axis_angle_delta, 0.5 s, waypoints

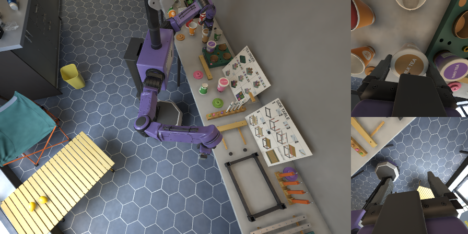R 412 -573 432, 0 0 -100, 0 -100 0, 94. L 370 666 147, 0 0 -100, 50 -87 0, 91. Base. Camera 306 -788 1264, -7 40 -91, 99 17 0

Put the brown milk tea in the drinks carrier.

right position: 0.0 0.0 0.0
left position: 8.9 -3.9 11.9; rotation: 0.45 -0.87 -0.20 0.3; gripper: 8.3
base: 0.0 0.0 0.0
